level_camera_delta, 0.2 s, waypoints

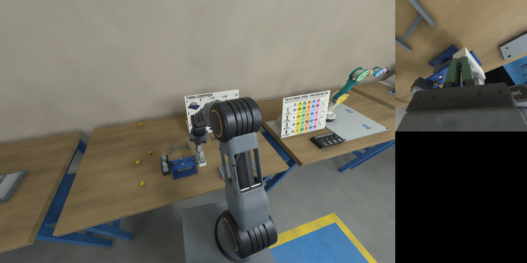R 7 617 488, 0 100 0, 98 0 -18, 8. Base. Head -10 46. Camera 763, 0 72 69, 100 0 0

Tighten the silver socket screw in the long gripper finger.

R501500500500502500492 B500500500 E501500
